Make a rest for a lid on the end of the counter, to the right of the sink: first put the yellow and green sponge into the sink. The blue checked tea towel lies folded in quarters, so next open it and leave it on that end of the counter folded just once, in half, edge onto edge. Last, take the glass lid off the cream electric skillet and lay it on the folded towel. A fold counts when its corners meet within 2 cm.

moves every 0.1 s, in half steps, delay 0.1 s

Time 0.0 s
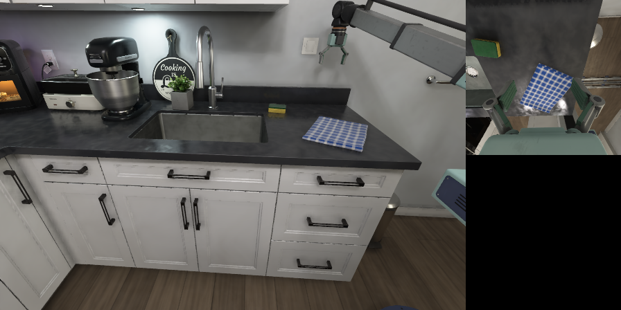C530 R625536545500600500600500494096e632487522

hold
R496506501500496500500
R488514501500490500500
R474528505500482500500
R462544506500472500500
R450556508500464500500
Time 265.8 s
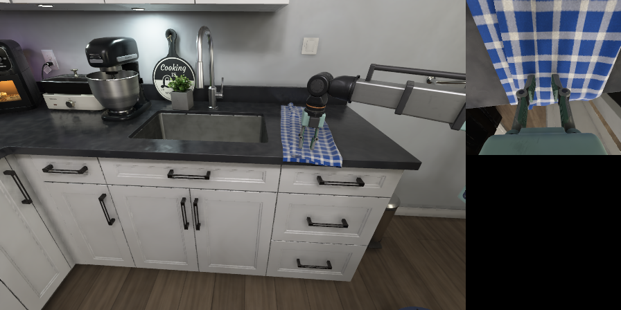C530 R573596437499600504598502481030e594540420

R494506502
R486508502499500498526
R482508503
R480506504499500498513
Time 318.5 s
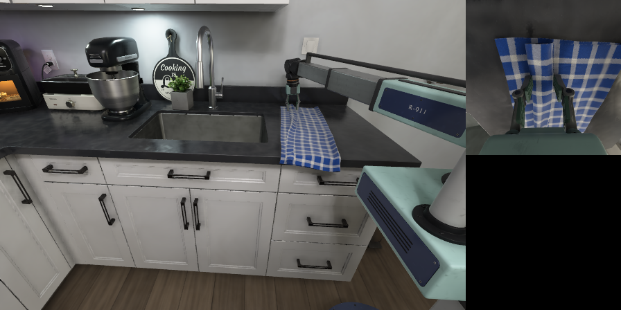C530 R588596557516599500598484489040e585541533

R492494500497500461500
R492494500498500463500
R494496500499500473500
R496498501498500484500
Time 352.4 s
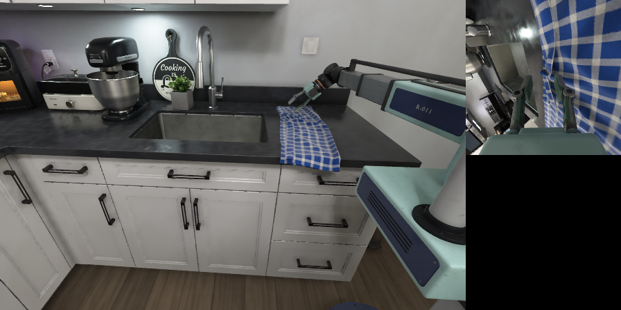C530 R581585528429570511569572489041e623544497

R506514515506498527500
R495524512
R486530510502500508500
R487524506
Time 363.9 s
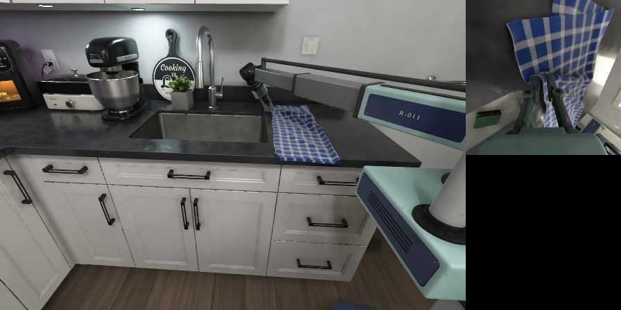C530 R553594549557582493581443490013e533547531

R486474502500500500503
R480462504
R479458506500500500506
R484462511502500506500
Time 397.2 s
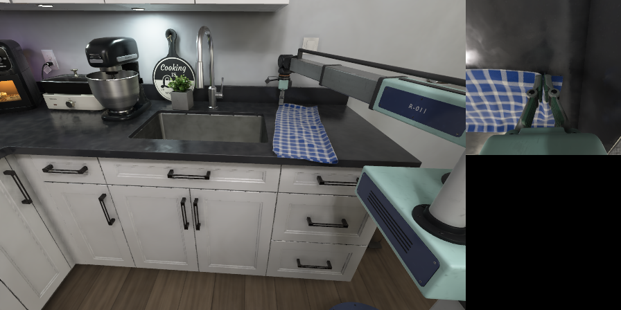C530 R574594573500600500520500598002e581538550

R504518491
R502518493
R501516498500502500509
R501510504
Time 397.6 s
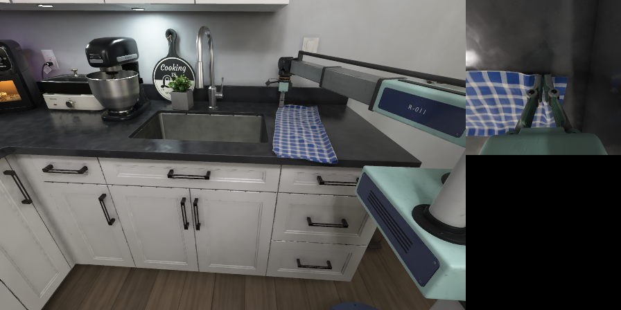C530 R574596572500600500521500598002e581540548

R502508508500502500518
R501506512
R502506514500500500516
R502506516
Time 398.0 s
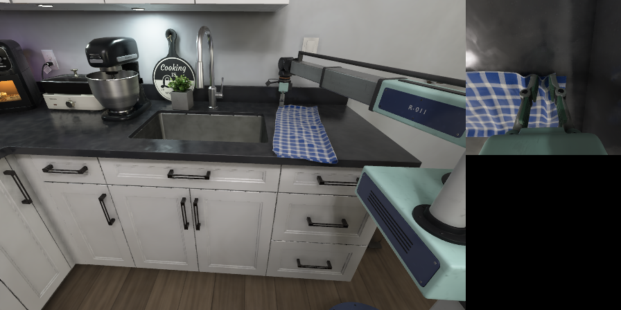C530 R575597573500600500522500597023e581541549

R502506514500500500508
R504506513
R504506513500500500506
R504506513
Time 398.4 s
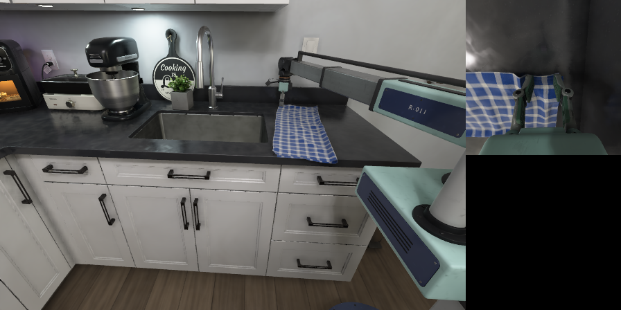C530 R575597575500600500522500598041e582541551

R503506512
R503506510
R502504508
R502490506
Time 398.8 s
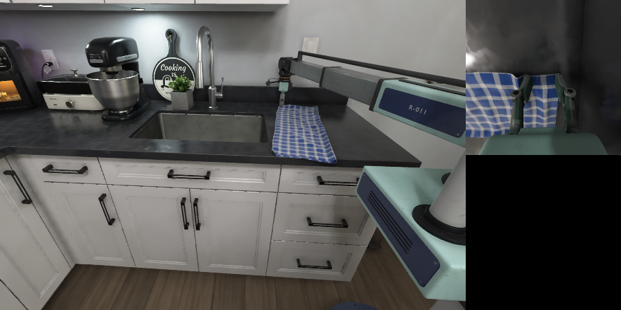C530 R575597576500600500522500598044e582541552

R501474502
R501456496500500500503
R500440484
R497432466
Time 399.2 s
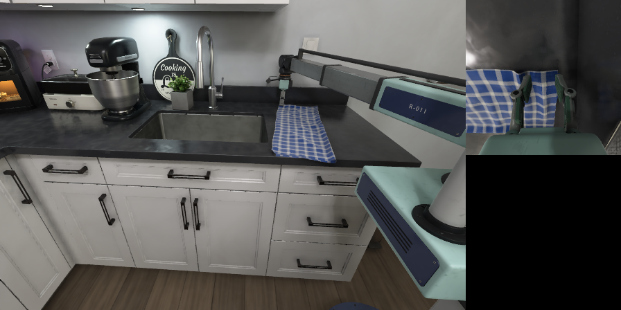C530 R576593576500600500522500598047e582538553

R497430451
R496436449
R498448457
R499470473
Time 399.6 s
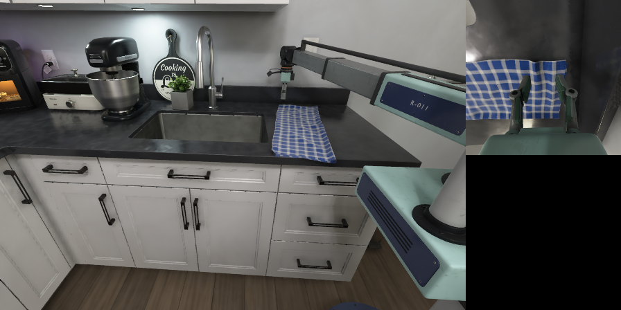C530 R575582569500600500522500598047e582528546

hold
hold
hold
R500500500
hold
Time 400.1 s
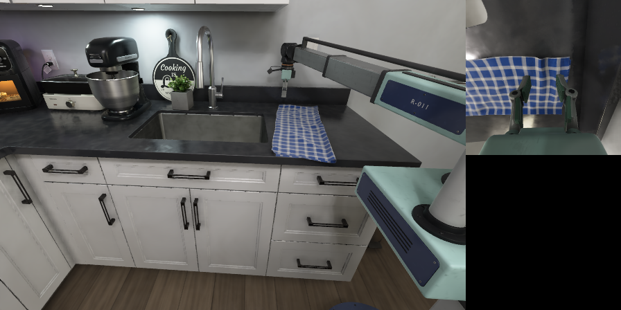C530 R575579567500600500522500598047e582525543

R497500490500504500500
R492498473500508500500
R484498444500518500497
R477496411500528500500
R469496384500538500500
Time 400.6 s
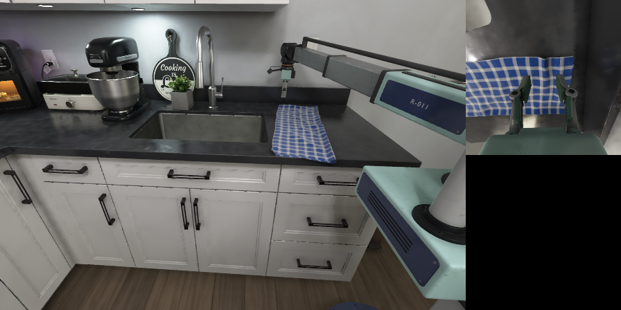C530 R574579563500600500526500597047e581524540

R466494366500542500500
R464494358500546500500
R464494356500546500500
R464494356500548500500
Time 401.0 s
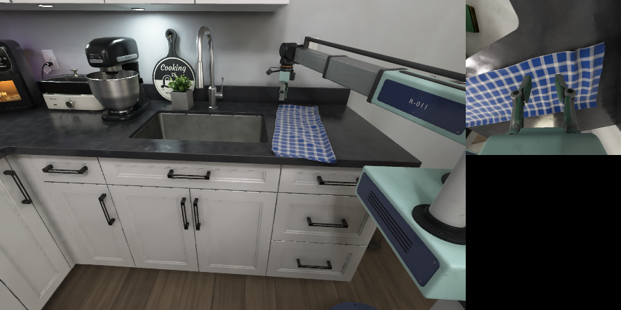C530 R569578544500600500546500589044e577524520

R464494356500546500497
R464494356500546500500
R463496355500546500500
R464498356500548500500
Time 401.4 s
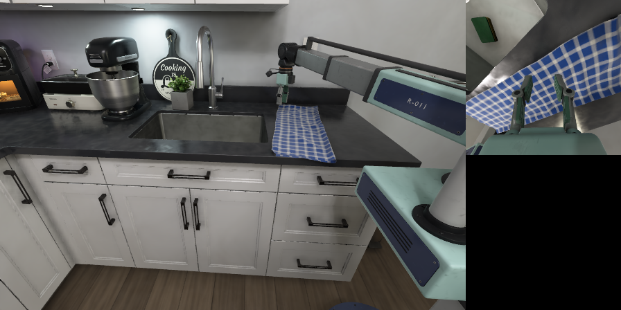C530 R563577520500600500568500573041e572523497

R466502356499548502500
R466504356499548502500
R466506356501548502500
R466510356500548500500
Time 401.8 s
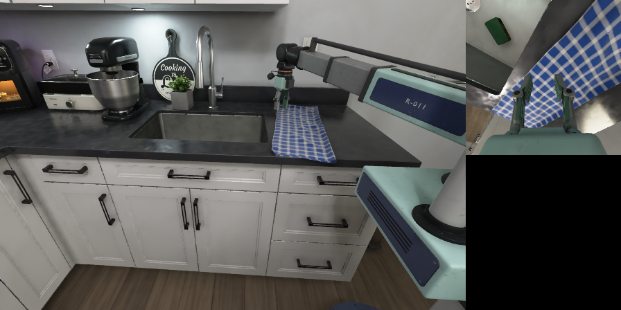C530 R557577497500600501585500553041e569524475

R466512356500550500500
R466514356500550500500
R466514356500550500500
R468516355500550500500
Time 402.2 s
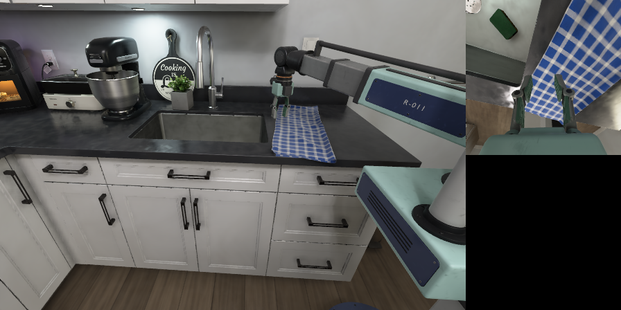C530 R551579474500600501596500528041e565525452

R468516355501550502500
R469516359501550502500
R470516363501548502500
R472514379500542500500
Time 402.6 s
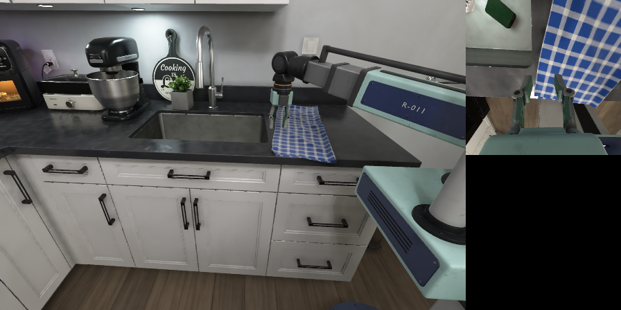C530 R546581450500600502600500500041e562528430

R479512402500534500500
R485508433498522501500
R492504465498512501500
hold
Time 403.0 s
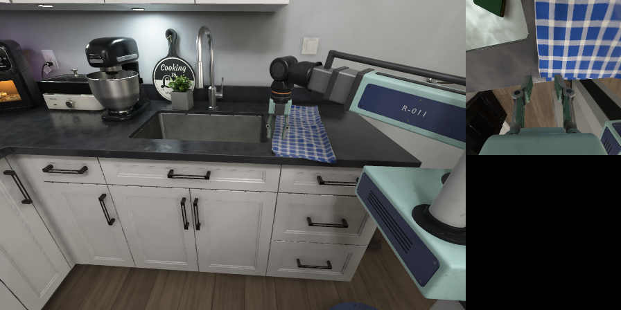C530 R542583433501600503598500479041e560530414

hold
hold
R500502500499496496497
R498502499499492490496
R495506497500484479500
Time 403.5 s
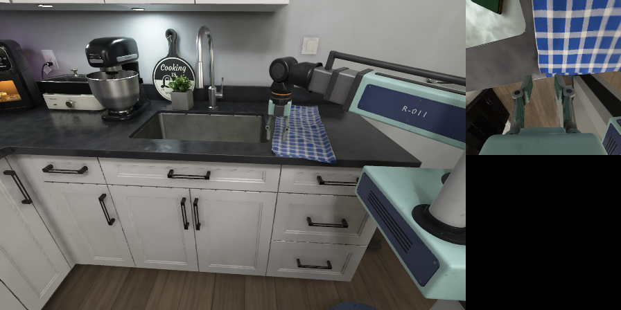C530 R541584431501600502597500477041e559530413

R493508496500478471500
R492510494498472465500
R490510494497470461496
R490512493497468461500
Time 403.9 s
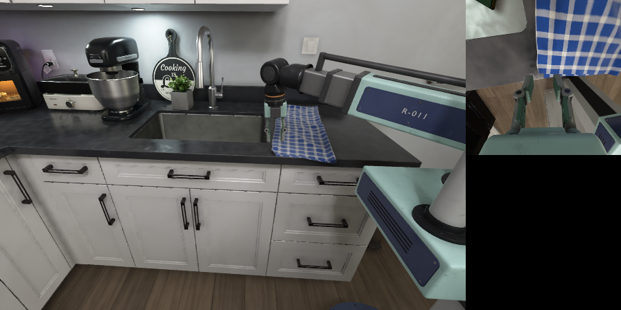C530 R540585430514599502598486488037e552531413

R490514493499468461500
R490516493499468461500
R490514493498470463497
R492514494497476468500
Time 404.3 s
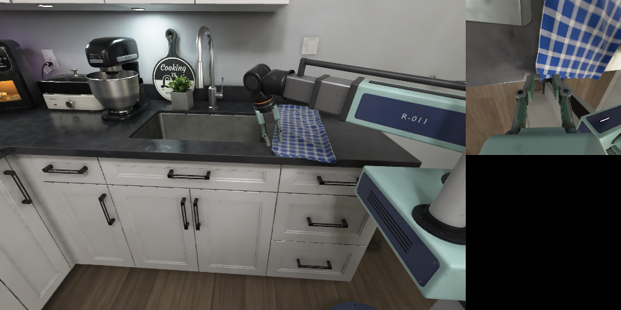C530 R539587429535594506594465506033e539535412

R495514495499482475500
R499520498500488485500
R501526498
R506530500
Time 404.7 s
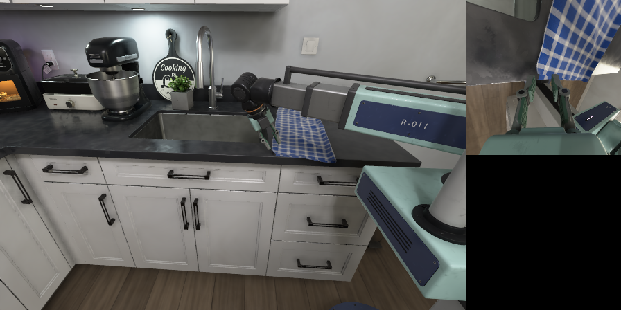C530 R538589428548587510586451517030e532540409

R509526502
R513518503
R515510502
R518504503
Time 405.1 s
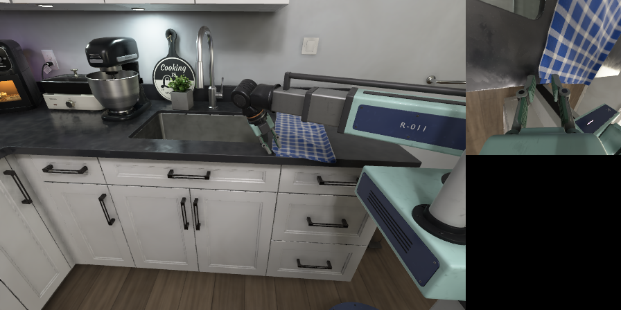C530 R539594428549587511585450518030e532544409

R516500504
R511500503
hold
hold
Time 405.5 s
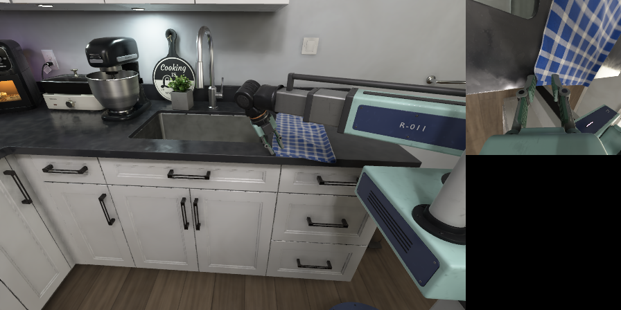C530 R541594429548587511585451518030e535545409

hold
R498502499499500498493
R496502499499500498486
R491504498
R491504498500500500480
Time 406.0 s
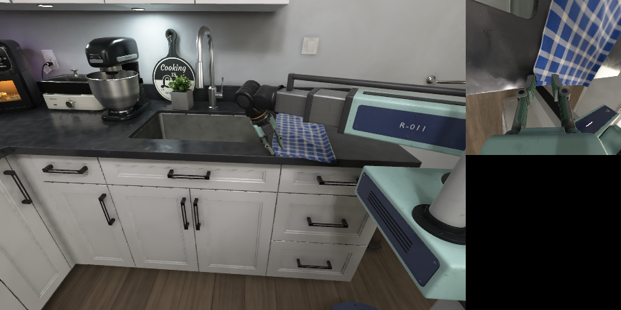C530 R541594429549587510585450518029e535545409

R491504498
R491504498
R491504498
R491506498500500500491
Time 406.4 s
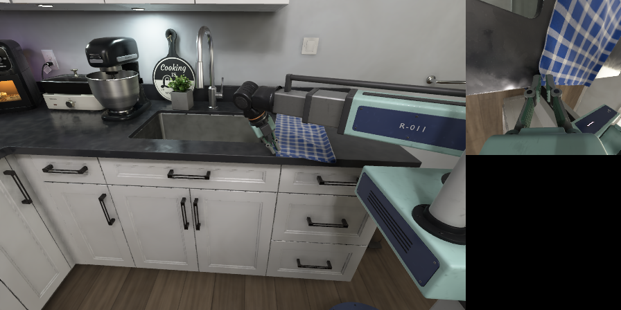C530 R540595429549587510585450518009e533545409

hold
R496504499
R498500499
R498498499
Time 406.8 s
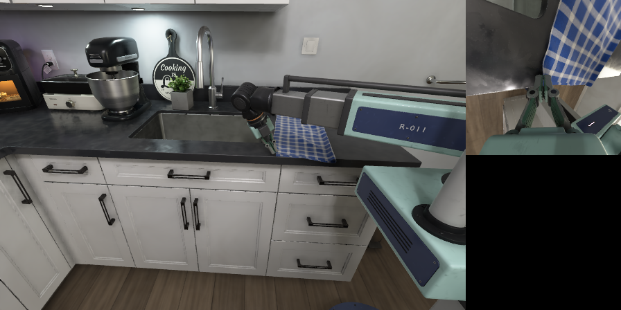C530 R539596428549587510585450518001e532546409

hold
R500498500
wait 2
R503498495
R503498489
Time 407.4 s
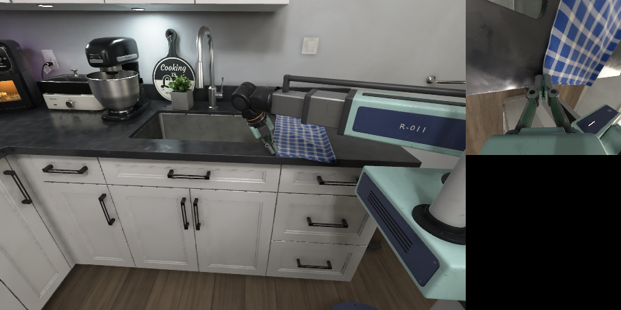C530 R539595428549587510585450518001e532546409

R504498484
R505498482
R505498482
R505498482
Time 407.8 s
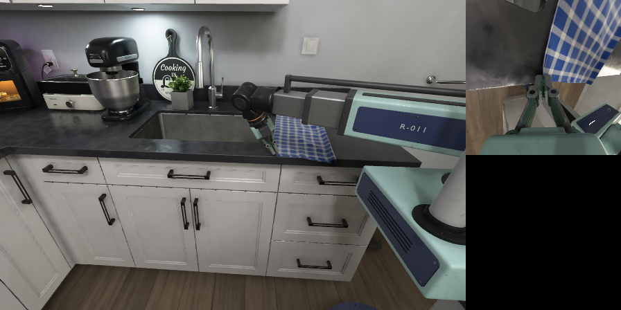C530 R539595426549587511585450518001e533546407

hold
R502500493
hold
hold
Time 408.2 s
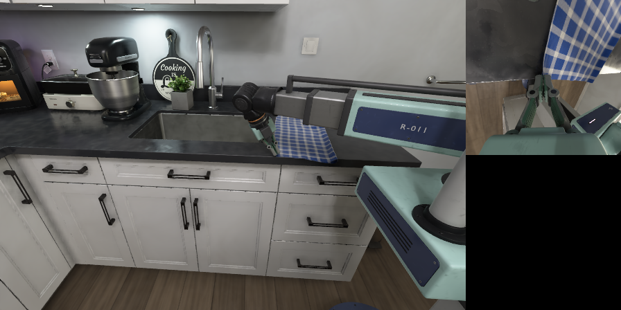C530 R540595424549587511585450518001e534545405

R499502496
R498504494500500500511
R503500495
R508496500500500500520
R513492503
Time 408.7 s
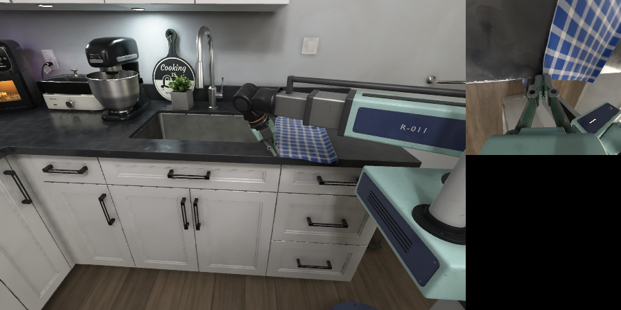C530 R540595423549587510585450518003e534546405

R513492503500500500511
R511492501
R506494500
R496494499
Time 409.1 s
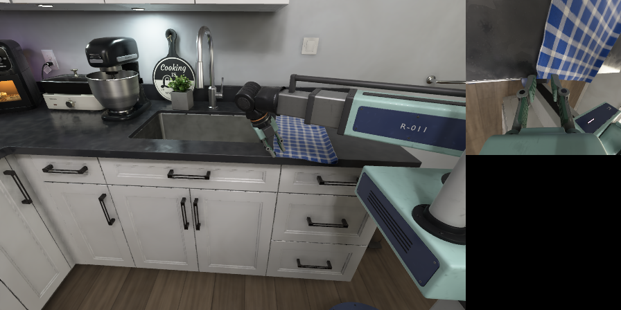C530 R542594424549587510585450518028e535545405

R487492497
R481484497
R480472495
R482462497
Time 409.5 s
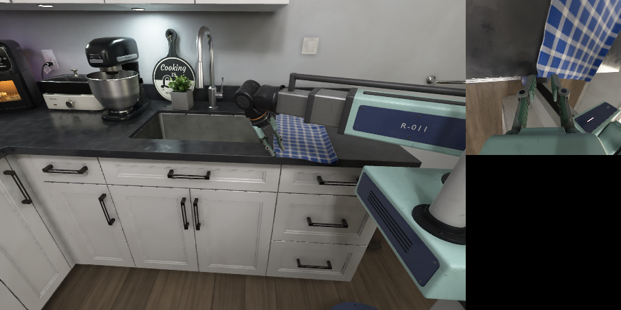C530 R541593423549587511585450518028e534543405

R487458497501500502503
R492468500501504504500
R499482504500508508503
R503492510500514516500
